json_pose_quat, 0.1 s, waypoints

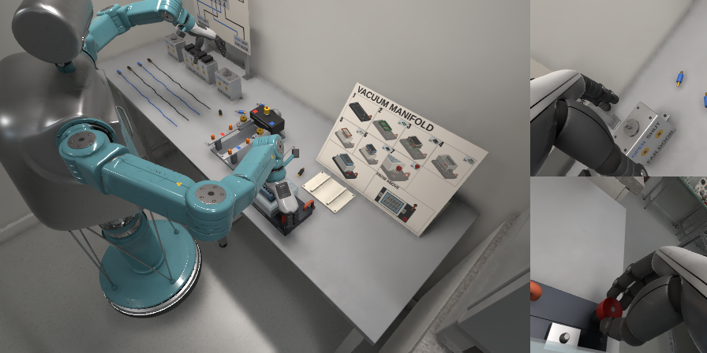R 487 -419 863, 0 0 -100, -9 -100 0, 21, tips 13 29 124, 23 66 125, 4 65 125. L 530 280 1013, 0 0 -100, -100 0 0, 96, tips 15 12 123, 21 -106 124, 4 -106 125. Base. Camera 217 -833 1636, 28 58 -77, 89 -45 -1
{"right": {"position": [0.487, -0.419, 0.863], "rotation": [0.001, -0.999, 0.047, 0.001], "gripper": 0.021, "thumb": [0.013, 0.029, 0.124], "index": [0.023, 0.066, 0.125], "middle": [0.004, 0.065, 0.125]}, "left": {"position": [0.530, 0.280, 1.013], "rotation": [0.000, -0.707, 0.707, 0.001], "gripper": 0.096, "thumb": [0.015, 0.012, 0.123], "index": [0.021, -0.106, 0.124], "middle": [0.004, -0.106, 0.125]}, "base": [0.000, 0.000, 0.000]}

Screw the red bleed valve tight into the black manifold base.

{"right": {"position": [0.486, -0.418, 0.863], "rotation": [0.000, -0.976, 0.216, 0.001], "gripper": 0.005, "thumb": [0.023, 0.052, 0.116], "index": [0.020, 0.050, 0.120], "middle": [0.004, 0.058, 0.123]}, "left": {"rotation": [0.000, -0.707, 0.707, 0.000]}}
